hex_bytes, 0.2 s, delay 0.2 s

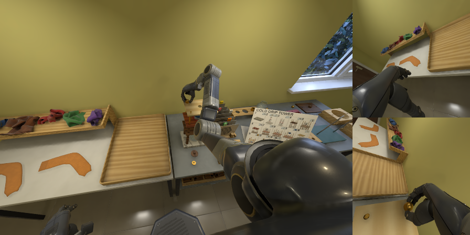R 75 475 615, 0 100 0, -87 0 49, 19, tips 14 30 125, 24 65 125, 6 63 126, -10 40 66, -22 39 59. L -383 606 28, -9 99 10, 67 13 -73, 96, tips 15 12 123, 21 -106 124, 4 -106 125, -13 -107 122, -28 -104 102. Base. Head -26 46. Camera 861, 0 72 70, 100 0 0

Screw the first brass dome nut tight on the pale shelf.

8057FE8087FC80CCD0FEE7FE8008107F97F280A8027FB8138008077E9800800800800800800800800800000800800800800800800800800800800800800800800800800800800800800
